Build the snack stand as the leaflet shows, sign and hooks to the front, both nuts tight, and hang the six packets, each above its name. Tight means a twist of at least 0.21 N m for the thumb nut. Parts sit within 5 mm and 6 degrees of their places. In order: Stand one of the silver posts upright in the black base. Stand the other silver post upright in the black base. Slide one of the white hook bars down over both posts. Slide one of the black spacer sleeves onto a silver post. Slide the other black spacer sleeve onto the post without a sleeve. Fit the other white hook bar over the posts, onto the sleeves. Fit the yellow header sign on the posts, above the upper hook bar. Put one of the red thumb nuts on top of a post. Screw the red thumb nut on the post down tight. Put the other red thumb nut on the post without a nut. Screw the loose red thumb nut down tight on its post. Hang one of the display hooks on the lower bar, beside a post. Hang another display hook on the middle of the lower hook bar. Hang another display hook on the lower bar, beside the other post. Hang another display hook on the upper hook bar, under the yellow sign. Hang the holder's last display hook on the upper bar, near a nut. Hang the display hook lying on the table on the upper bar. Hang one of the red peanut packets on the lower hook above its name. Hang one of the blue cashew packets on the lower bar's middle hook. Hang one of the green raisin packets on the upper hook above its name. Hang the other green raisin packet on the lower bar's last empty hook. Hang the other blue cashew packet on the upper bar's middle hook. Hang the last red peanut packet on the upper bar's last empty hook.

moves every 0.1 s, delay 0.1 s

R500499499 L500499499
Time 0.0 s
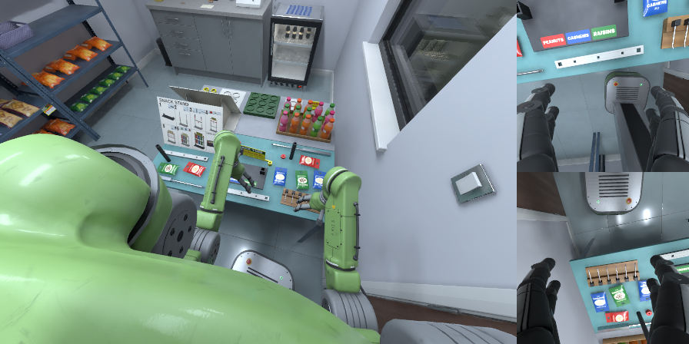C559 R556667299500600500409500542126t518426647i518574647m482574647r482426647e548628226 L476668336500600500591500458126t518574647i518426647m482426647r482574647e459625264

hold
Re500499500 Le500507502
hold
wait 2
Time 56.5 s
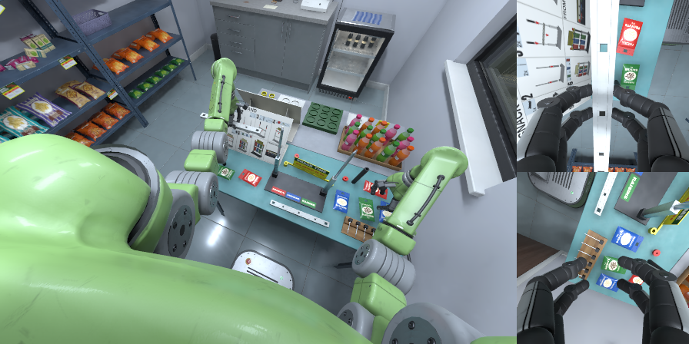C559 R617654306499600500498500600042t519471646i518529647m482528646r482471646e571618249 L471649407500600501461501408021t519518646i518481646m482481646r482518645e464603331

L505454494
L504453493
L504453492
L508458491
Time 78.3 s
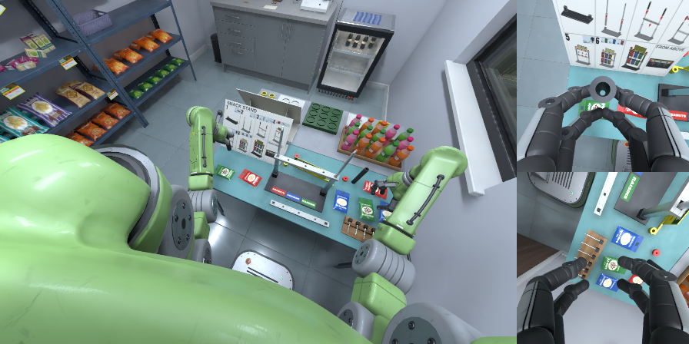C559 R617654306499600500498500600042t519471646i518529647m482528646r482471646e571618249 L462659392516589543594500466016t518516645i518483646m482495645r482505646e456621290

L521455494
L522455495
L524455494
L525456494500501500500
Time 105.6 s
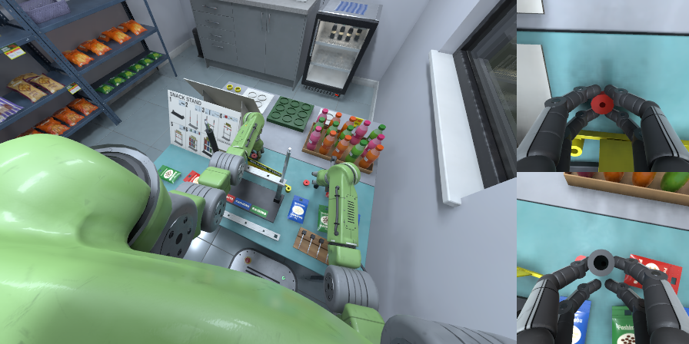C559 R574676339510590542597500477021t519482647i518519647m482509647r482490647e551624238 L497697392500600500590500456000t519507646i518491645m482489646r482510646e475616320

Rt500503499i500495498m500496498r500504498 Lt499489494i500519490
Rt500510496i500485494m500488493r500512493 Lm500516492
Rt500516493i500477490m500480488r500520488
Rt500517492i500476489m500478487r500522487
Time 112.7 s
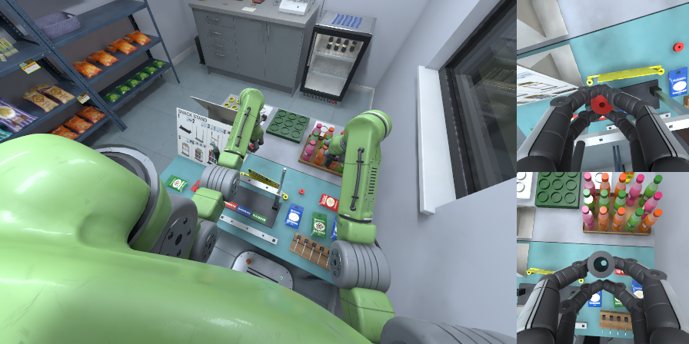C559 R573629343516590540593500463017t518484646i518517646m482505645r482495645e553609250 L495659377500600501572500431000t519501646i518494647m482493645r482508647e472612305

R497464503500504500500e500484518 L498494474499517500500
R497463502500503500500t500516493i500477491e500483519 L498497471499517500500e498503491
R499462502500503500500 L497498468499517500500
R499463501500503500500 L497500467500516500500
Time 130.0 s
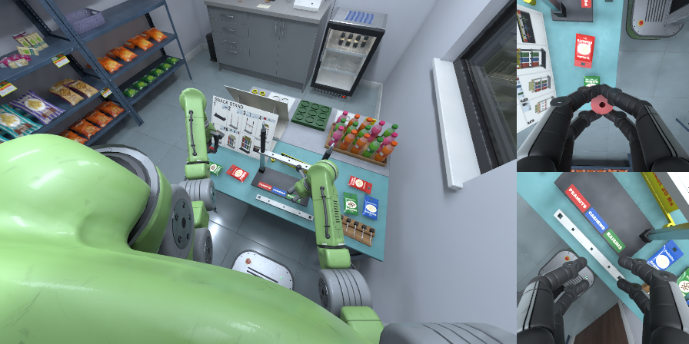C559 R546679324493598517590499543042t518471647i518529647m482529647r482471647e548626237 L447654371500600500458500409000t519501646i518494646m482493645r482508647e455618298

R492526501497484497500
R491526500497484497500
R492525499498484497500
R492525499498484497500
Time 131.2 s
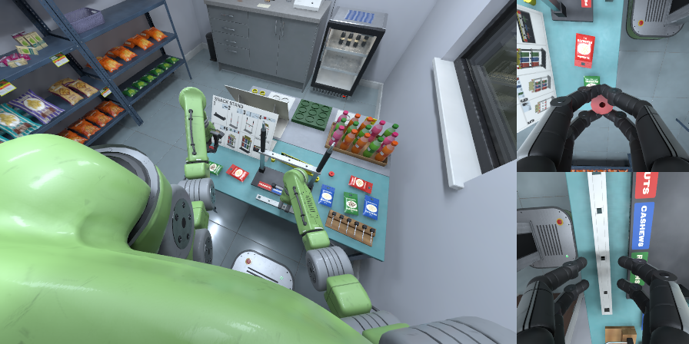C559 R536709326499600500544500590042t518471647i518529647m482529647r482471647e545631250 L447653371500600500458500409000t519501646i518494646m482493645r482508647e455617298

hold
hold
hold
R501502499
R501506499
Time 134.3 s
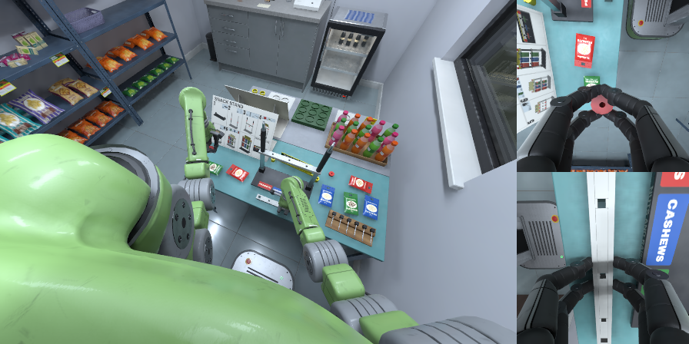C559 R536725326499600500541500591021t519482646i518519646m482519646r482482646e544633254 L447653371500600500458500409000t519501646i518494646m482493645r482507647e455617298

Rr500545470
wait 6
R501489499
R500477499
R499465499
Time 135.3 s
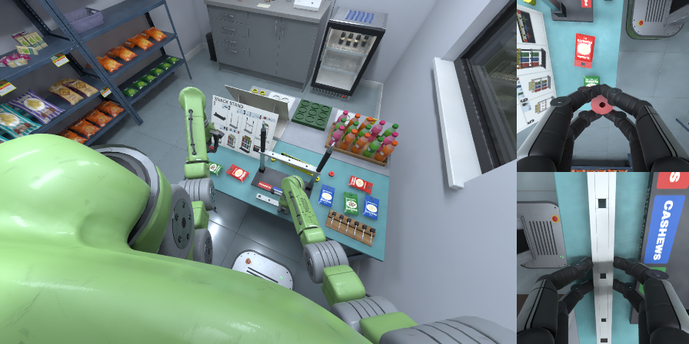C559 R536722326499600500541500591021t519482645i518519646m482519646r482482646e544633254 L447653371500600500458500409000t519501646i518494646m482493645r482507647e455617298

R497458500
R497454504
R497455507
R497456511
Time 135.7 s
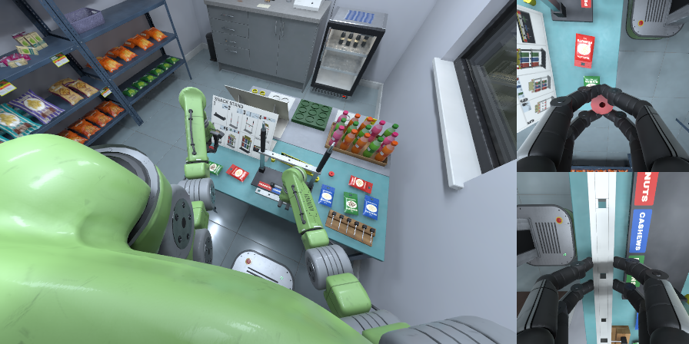C559 R535705327499600501541499591021t519482645i518519646m482519646r482482646e544630251 L447653371500600500458500409000t519501646i518494646m482493645r482507647e455617298

R496457513499501500500
R495456514
R496455514
R498455513
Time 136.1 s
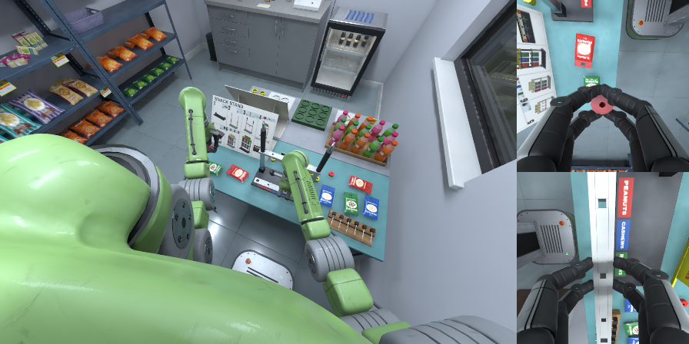C559 R533687333499600501542500591021t519482645i518519646m482518646r482482646e543624255 L447653371500600500458500409000t519501646i518494646m482493645r482507647e455617298

R500455512
R501455511
R500454512500501500500
R501455512
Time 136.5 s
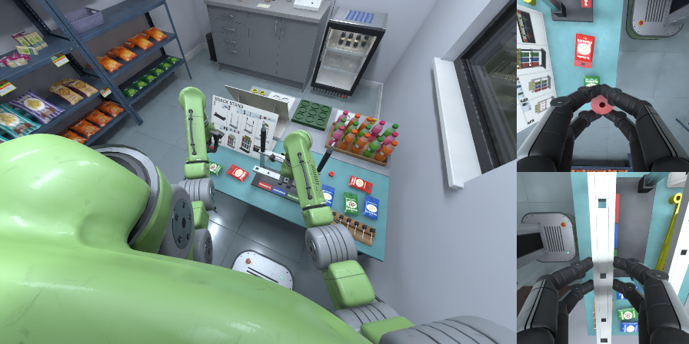C559 R533668339499600501542500591021t519482645i518519646m482518646r482482646e543615261 L447653371500600500458500409000t519501646i518494646m482493645r482507647e455617298

R502456512500500500500
R503456513
R502455513
R502454512
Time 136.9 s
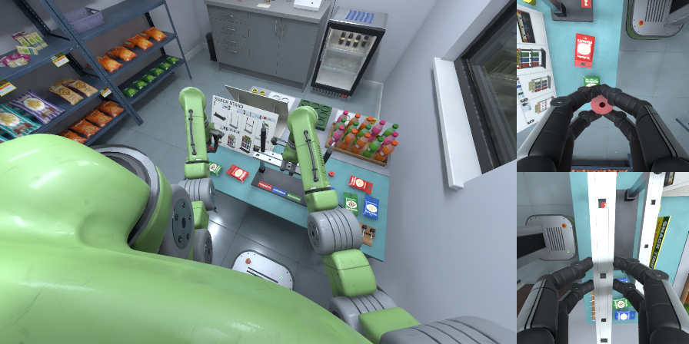C559 R533650344499600501542500591021t519482645i518519646m482518646r482482646e542604268 L447653371500600500458500409000t519501646i518494646m482493645r482507647e455617298

R503455510e499474518 Le500499501
R502456511e499470517
R501456512
R501457514
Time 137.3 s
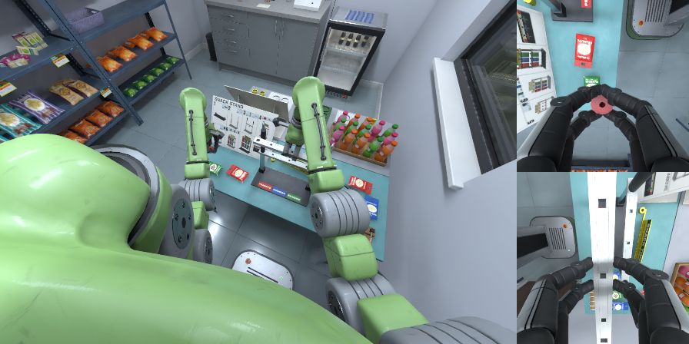C559 R534632350499600501542500591021t519482645i518519646m482518646r482482646e542593275 L448655371500600500458500409000t519501646i518494646m482493645r482507647e455618297

R503463516
R508472524
R513485529
R514498528
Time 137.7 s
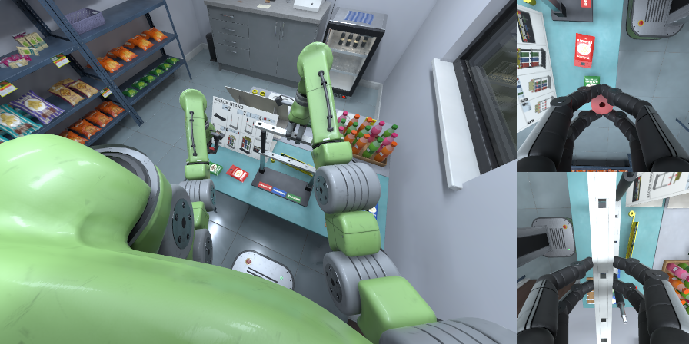C559 R537619359499600500542501591021t519482645i518519646m482518646r482482646e543579283 L448655371500600500458500409000t519501646i518494646m482493645r482507647e455618298

R513506522
R508509513
R504508505
R502505500
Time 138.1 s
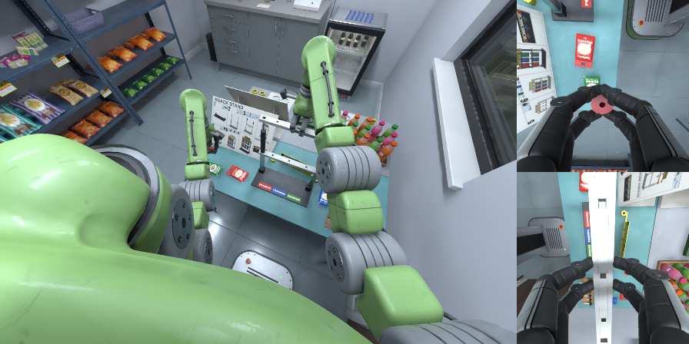C559 R541621367499600499542501591021t519482645i518519646m482518646r482482646e544576291 L447655370500600500458500409000t519501646i518494646m482493645r482507647e455617297

hold
hold
hold
hold
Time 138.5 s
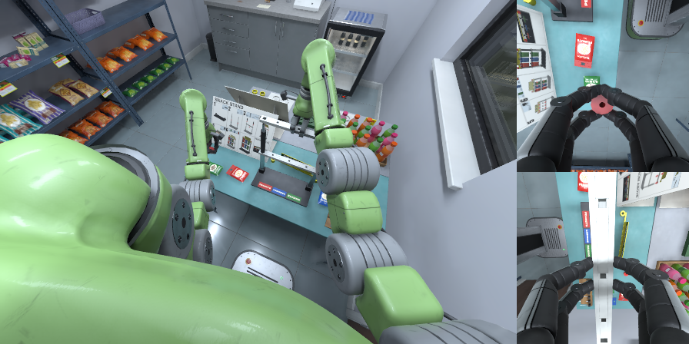C559 R541622368499600500542500591021t519482645i518519646m482518646r482482646e545577292 L447655370500600500458500409000t519501646i518494646m482493645r482507647e455617297

R500500500
R499500501
R499500500
R500502499
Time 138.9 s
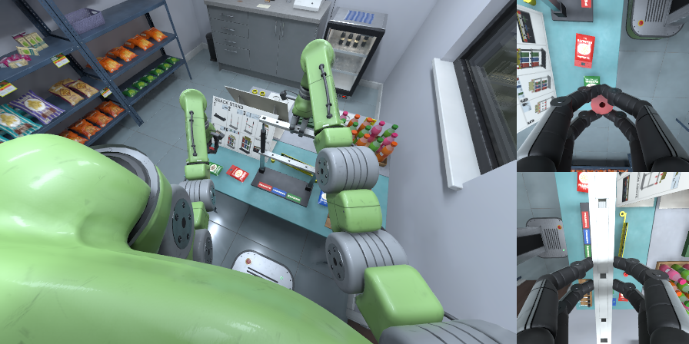C559 R541623369499600500542500591021t519482645i518519646m482518646r482482646e544577293 L447655370500600500458500409000t519501646i518494646m482493645r482507647e455617297

R500503499t500533482i500454468
R500504499e500507503
R501504498
R501505497
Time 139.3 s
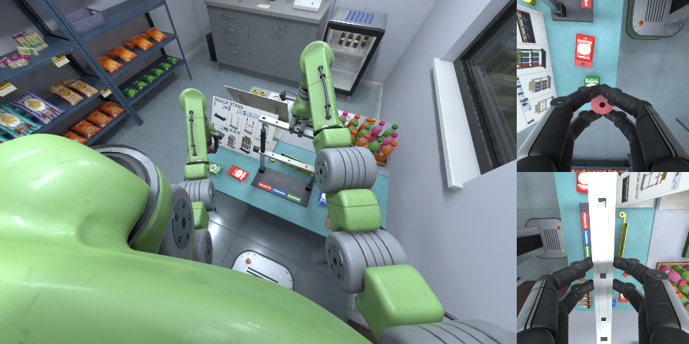C559 R540624369499600501542500591021t519482645i518519645m482518646r482482646e544578293 L447654370500600500458500409000t519501646i518494646m482493645r482507647e455617297

R501505497
R500507497
R500499498500500500500
hold
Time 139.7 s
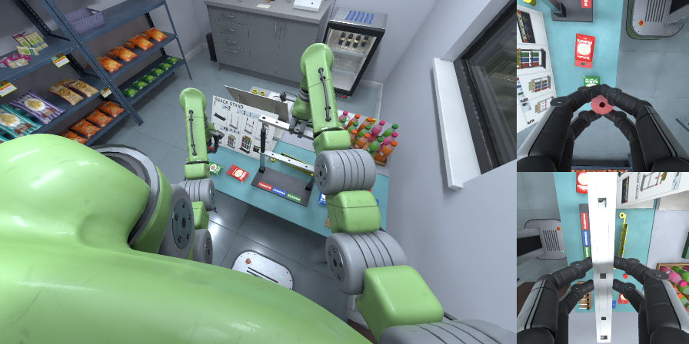C559 R540625370498600502542499591021t519482645i518519645m482518646r482482646e545580293 L447654371500600500458500409000t519501646i518494646m482493645r482507647e455617298

R501499499
hold
hold
hold
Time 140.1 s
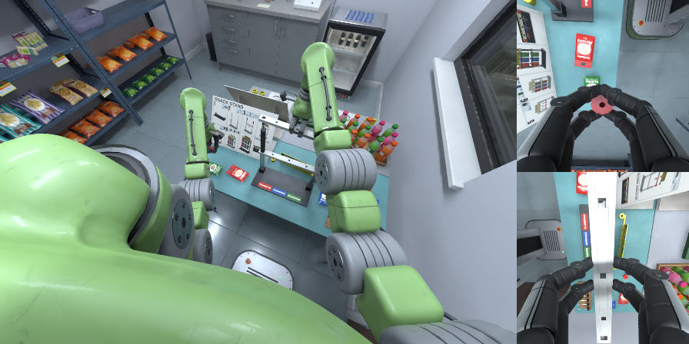C559 R540625369498600501542500591021t519482646i518519645m482518646r482482646e545579293 L447654370500600500458500409000t519501646i518494646m482493645r482507647e455617297

R500498496499500498500
hold
R501498498
R501498498
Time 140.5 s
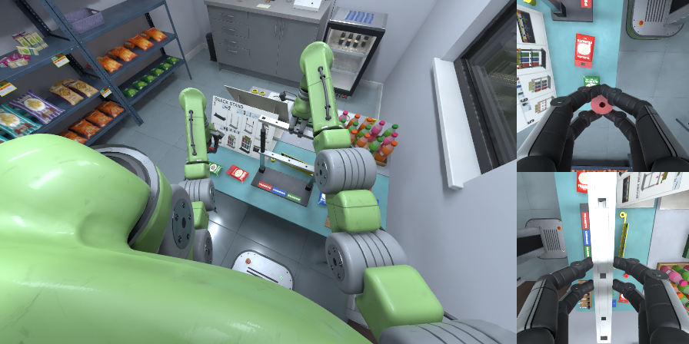C559 R540624369499600501542500591021t519482646i518519645m482518646r482482646e544579293 L447654371500600500458500409000t519501646i518494646m482493645r482507647e455617297

R501497497
hold
R500498496
R500499496
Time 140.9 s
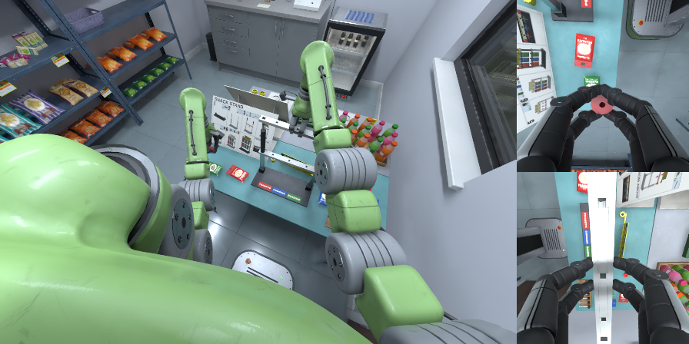C559 R540624369499600501542500591021t519482646i518519645m482518646r482482646e544578293 L447654370500600500458500409000t519501646i518494646m482493645r482507647e455617297

R500499497500500499500
hold
hold
R501499497
hold
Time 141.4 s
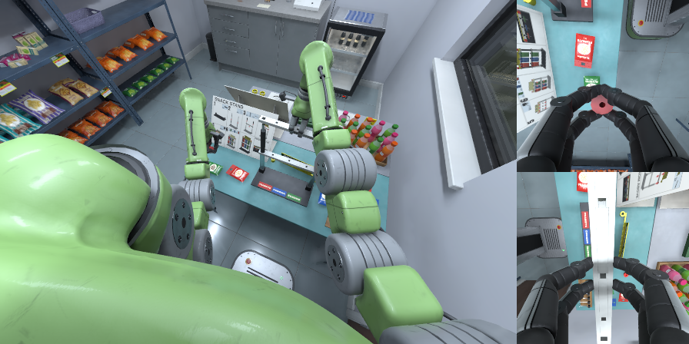C559 R540624368499600501542500591021t519482646i518519645m482518646r482482646e544578293 L447654370500600500458500409000t519501646i518494646m482493645r482507647e455617297

hold
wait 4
R501499497
hold
hold
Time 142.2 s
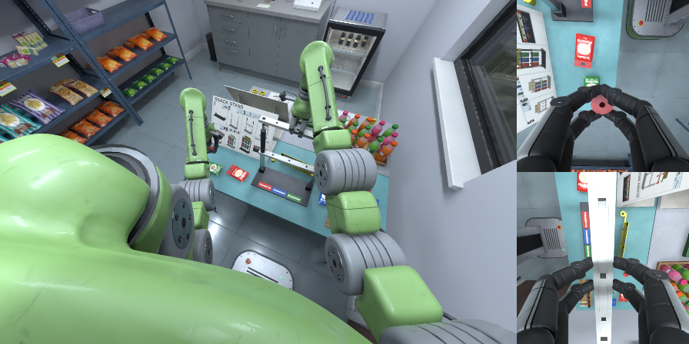C559 R540623368499600501542500591021t519482646i518519645m482518646r482482646e544579292 L447654370500600500458500409000t519501646i518494646m482493645r482507647e455617297

hold
R501498498
R501497498
R500497498
R500496497
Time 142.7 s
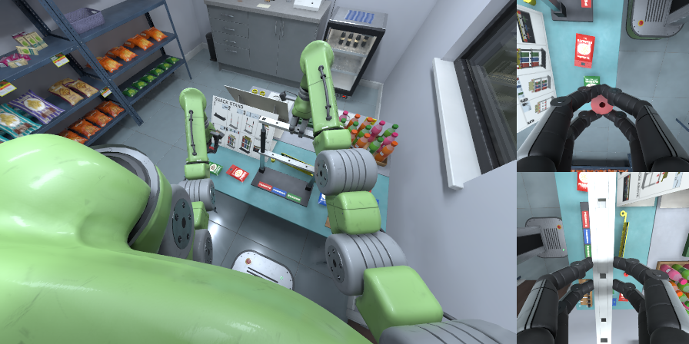C559 R541623368500600500542500591021t519482646i518519645m482518646r482482646e544578292 L447654370500600500458500409000t519501646i518494646m482493645r482507647e455617297

R501496497
R501496497
R501496498
hold
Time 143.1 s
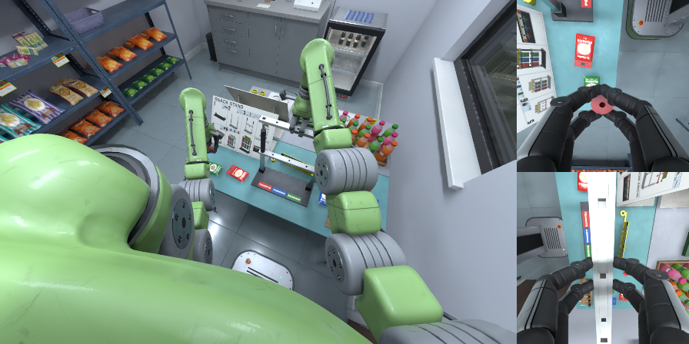C559 R540622368500600500542500591021t519482646i518519645m482518646r482482646e544578292 L447654370500600500458500409000t519501646i518494646m482493645r482507647e455617297

hold
hold
R501500498
R500501498
R500501498500499500500
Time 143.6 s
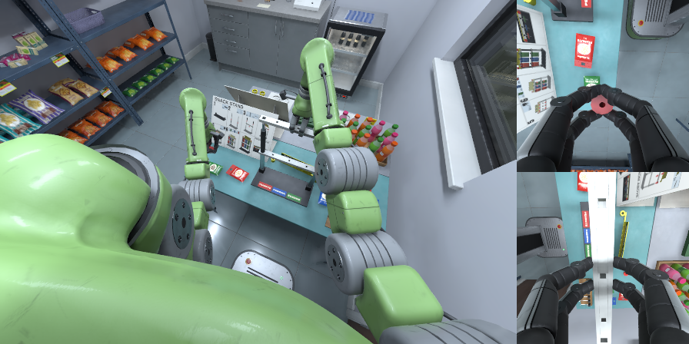C559 R541622368500600500542500591021t519482646i518519645m482518646r482482646e544577292 L447654370500600500458500409000t519501646i518494646m482493645r482507647e455617297

R500500499
hold
R501500499
hold
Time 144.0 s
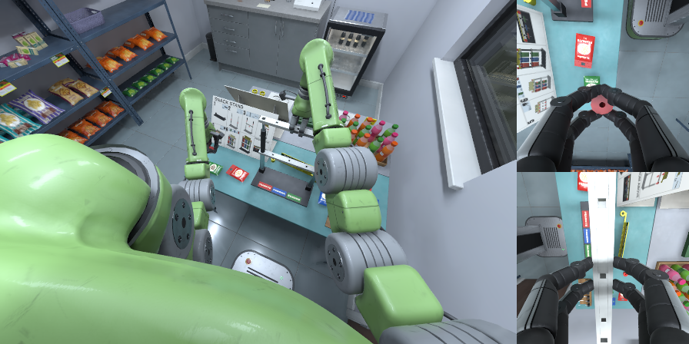C559 R540623368500600500541500591021t519482646i518519645m482518646r482482646e544577293 L447654370500600500458500409000t519501646i518494646m482493645r482507647e455617297

hold
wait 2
R500501498i501454469m501454467
R501502498
R501503498
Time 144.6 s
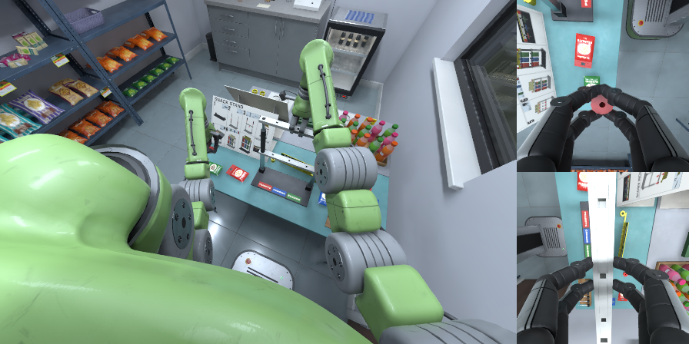C559 R540623369500600500542500591021t519482646i518519645m482518646r482481646e544578293 L447654370500600500458500409000t519501646i518494646m482493645r482507647e455617297

R501503498
R501504498
R501504498
R500503498
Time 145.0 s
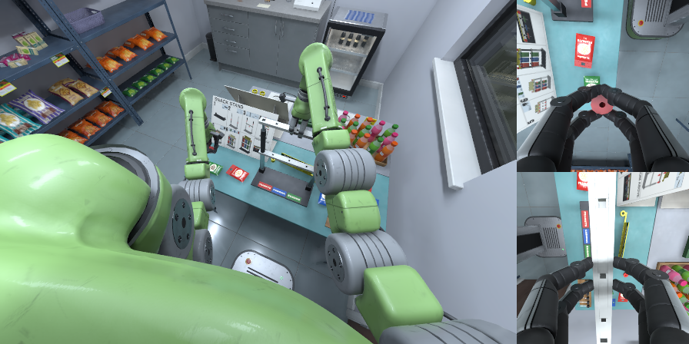C559 R541625369500600500541500591021t519482646i518519645m482518646r482481646e544579293 L447654370500600500458500409000t519501646i518494646m482493645r482507647e455617297

R500503498
R500504497
R500504497
R501503498
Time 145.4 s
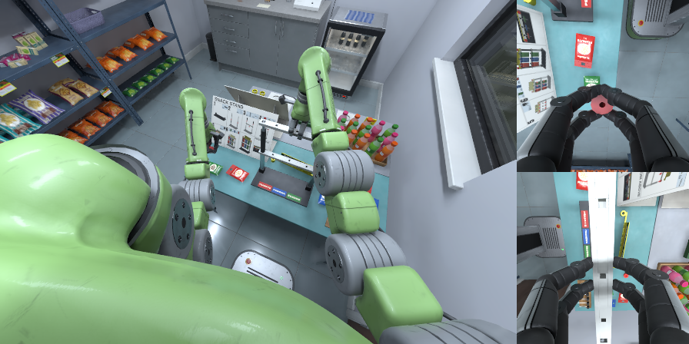C559 R541627369500600500542500591021t519482646i518519645m482518646r482481646e544580292 L447654370500600500458500409000t519501646i518494646m482493645r482507647e455617297

R501503498
R501504498
R501504497
R500504497
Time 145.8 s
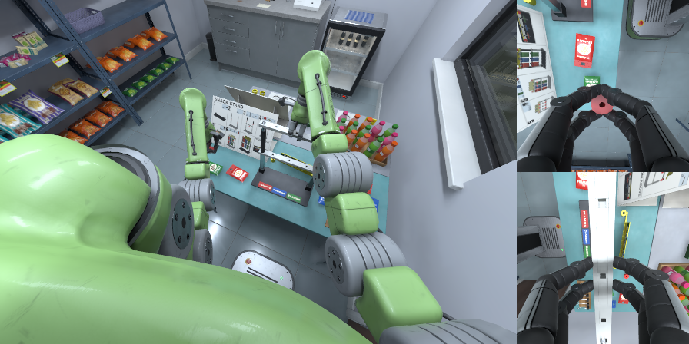C559 R541629369500600500541500591021t519482646i518519645m482518646r482481646e544582292 L447654370500600500458500409000t519501646i518494646m482493645r482507647e455617297

R500504498
R501503499
R501503498
R500503498
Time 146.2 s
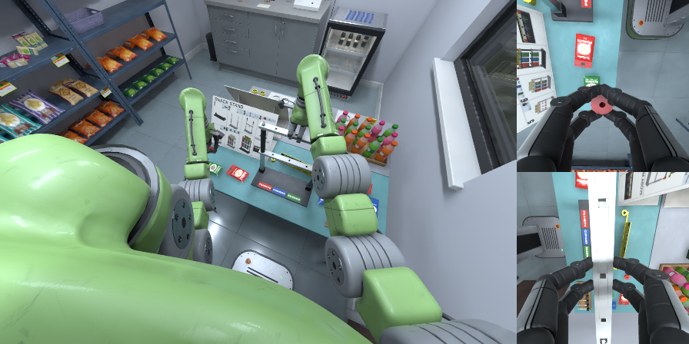C559 R541631369500600500542500591021t519482646i518519645m482518646r482481646e544583292 L447654370500600500458500409000t519501646i518494646m482493645r482507647e455617297

R500503498
R500502498
R500503498
R500504498
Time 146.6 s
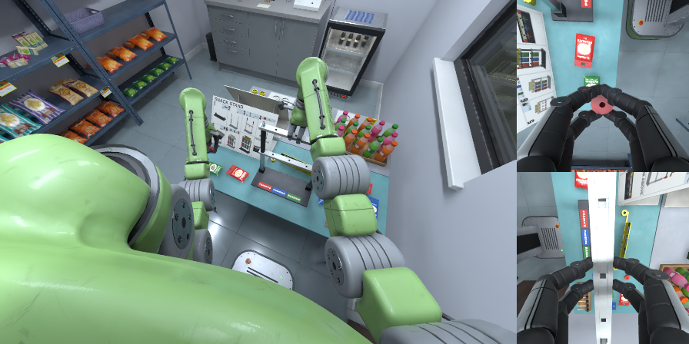C559 R540633369500600500542500591021t519482646i518519645m482518646r482481646e544584292 L447654370500600500458500409000t519501646i518494646m482493645r482507647e455617297

R500503498
R501503498
R501503498
R501503498
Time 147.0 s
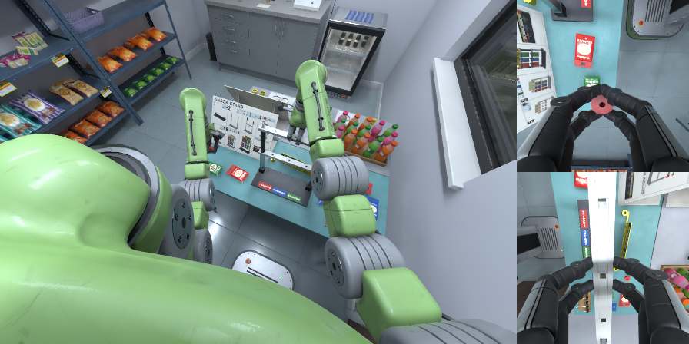C559 R540635369500600500541500591021t519482646i518519645m482518646r482481646e544585292 L447654370500600500458500409000t519501646i518494646m482493645r482507647e455617297

R501503498
R501499498
hold
hold
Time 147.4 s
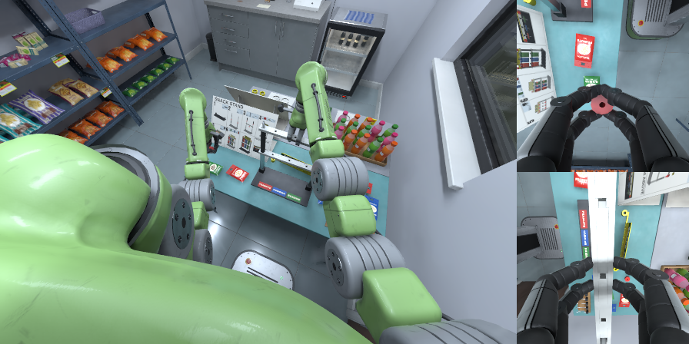C559 R540636369500600500542500591021t519482646i518519645m482518646r482481646e544586292 L447654371500600500458500409000t519501646i518494646m482493645r482507647e455617298

hold
hold
hold
Rt499531483i501456471m501455470r501544471
Rt500516494i500476490m500476489r500524490
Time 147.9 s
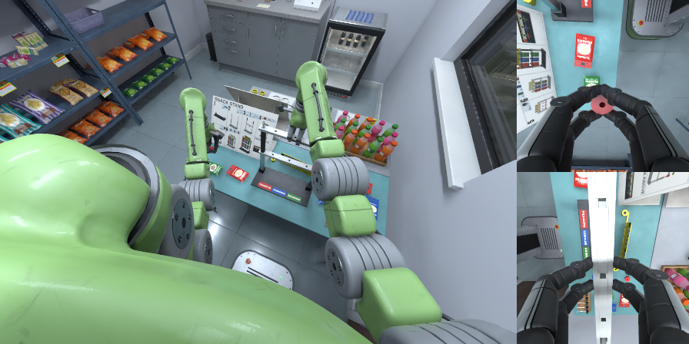C559 R540635369500600500542500591021t519482646i518519645m482518646r482481646e544586292 L447654370500600500458500409000t519501646i518494646m482493645r482507647e455617297

Rt501500500i500499500m500499500r500501500
Rt500499500i500501500m500501500r500499500
Rt500499500i500501500m500501500r500499500
Rt500499500i500501500m500501500r500499500
Rt500497500i500502500m500502500r500498500
Rt500493500i500506500m500507500r500493500
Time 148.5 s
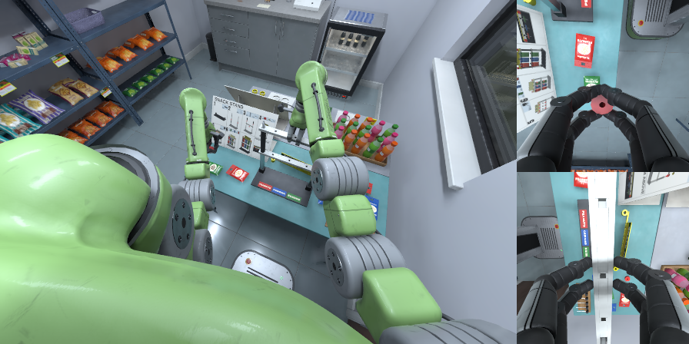C559 R540635369500600500542500591027t519479646i518522646m482521646r482478646e544585292 L447654370500600500458500409000t519501646i518494646m482493645r482507647e455617297

Rt500493500i500506500
Rt500496500
hold
hold
hold
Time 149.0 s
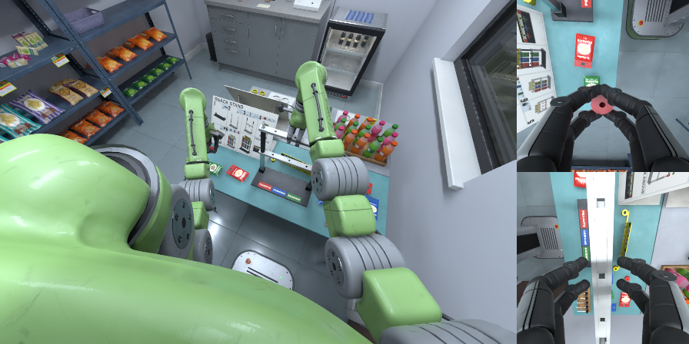C559 R540636369500600500542500591040t519472646i518528646m482528646r482472646e544586292 L447654370500600500458500409000t519501646i518494646m482493645r482507647e455617297

hold
R501490498t500502500i500498500m500498500r500502500 L502496500
R501479498500500501500t500505499i500492498m500492498r500508498 L504494503
R504468499501501502500t500501500i500499500m500498500r500502500e501489503 L506491506e501489507
R507465499502501504500t500505499i500492498m500492498r500508498e503497504 L507488507e502484509
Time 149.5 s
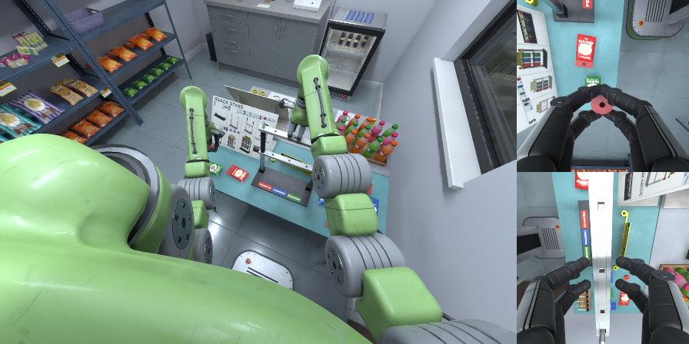C559 R541630369499600500542500591033t519475646i518524645m482524646r482476645e544583292 L448653372500600500458500409000t519501646i518494646m482493645r482507647e455616298

R515468502503502508500t500499501i500503501m500503501r500498501 L507486508
R522476505504503511500m500503501 L508487508
R527484507505503513500 L509486508
R528492508506503514500i500502501 L508486508
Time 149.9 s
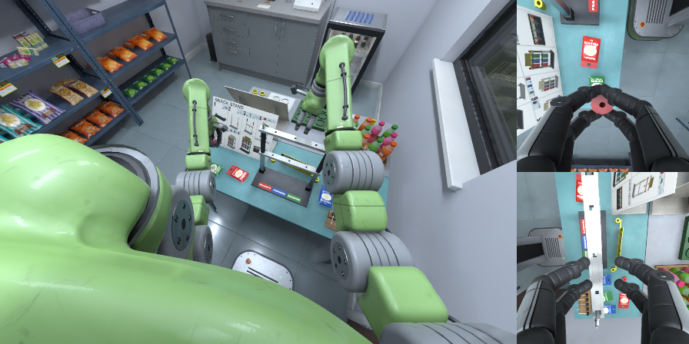C559 R547619371487599506545500589034t519475647i518525646m482525646r482475646e550581293 L452649376500600500458500409000t519501646i518494646m482493645r482507647e456611302

R529496508507502515500 L506486508
R528497507508502515500 L506487508
R526498506508502515500 L506486508
R525500506508502514500 L506485507
